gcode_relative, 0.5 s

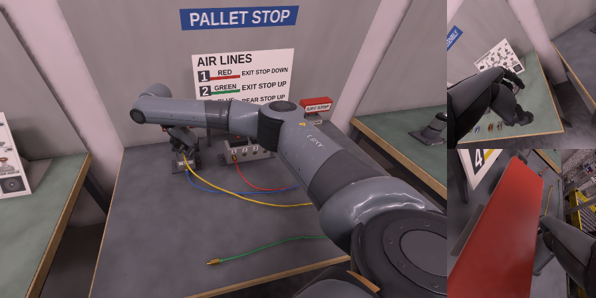R 639 -153 136, 9 27 -96, -53 -80 -27, 3, tips 17 31 107, 25 57 109, 6 45 64, -14 43 56. L 439 373 288, 0 0 -100, -100 -1 0, 38, tips 17 -9 123, 27 -84 125, 6 -44 75, -13 -40 67. Base. Head -28 42. Camera 124 -39 617, 66 -35 -67, -47 -88 0

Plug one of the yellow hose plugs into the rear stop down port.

T1 G91 G1 X6.3 Y-1.0 Z0.3 A-0.1 B0.0 C-0.6 S0.0
T2 G91 G1 X0.0 Y0.0 Z0.0 A0.0 B0.0 C0.0 S38.3
